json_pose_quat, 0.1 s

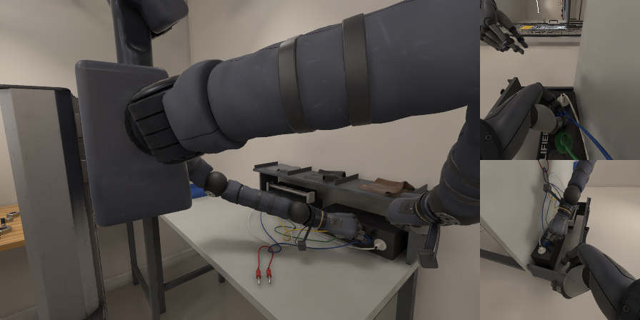R 602 -319 169, 79 0 -62, 0 100 0, 12, tips 14 28 124, 15 66 125, 7 43 74, -10 40 66, -22 39 60. L 675 -145 47, 82 -12 -56, -7 95 -30, 1, tips 14 -36 125, 16 -58 126, 7 -45 62, -11 -43 55, -22 -43 50. Base. Camera -24 -542 432, 51 85 -15, 86 -52 -2
{"right": {"position": [0.602, -0.319, 0.169], "rotation": [0.438, 0.002, 0.899, 0.000], "gripper": 0.012, "thumb": [0.014, 0.028, 0.124], "index": [0.015, 0.066, 0.125], "middle": [0.007, 0.043, 0.074], "ring": [-0.010, 0.040, 0.066], "little": [-0.022, 0.039, 0.060]}, "left": {"position": [0.675, -0.145, 0.047], "rotation": [0.455, -0.100, 0.876, -0.121], "gripper": 0.001, "thumb": [0.014, -0.036, 0.125], "index": [0.016, -0.058, 0.126], "middle": [0.007, -0.045, 0.062], "ring": [-0.011, -0.043, 0.055], "little": [-0.022, -0.043, 0.050]}, "base": [0.000, 0.000, 0.000]}

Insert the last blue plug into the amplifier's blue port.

{"right": {"middle": [0.007, 0.044, 0.074], "ring": [-0.010, 0.041, 0.065], "little": [-0.021, 0.039, 0.060]}, "left": {"position": [0.674, -0.145, 0.047], "thumb": [0.014, -0.034, 0.125], "index": [0.016, -0.059, 0.126], "ring": [-0.010, -0.043, 0.055]}}
